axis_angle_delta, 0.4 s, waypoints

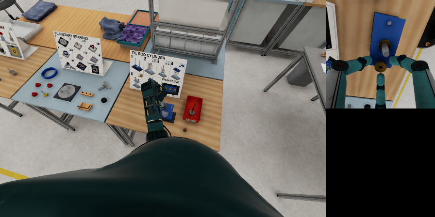R 550 141 961, 0 0 -100, -93 37 0, 41, tips 0 -29 152, 25 14 152, -25 14 152. Base. Camera 94 14 1720, 48 11 -87, 21 -98 0

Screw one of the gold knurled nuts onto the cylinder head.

position: 0.0 -0.1 -0.4; rotation: 0.00 -0.01 1.00 24.5; gripper: 4.1; thumb: 0.0 0.0 0.0; index: 0.0 0.0 0.0; middle: 0.0 0.0 0.0
base: 0.0 0.0 0.0
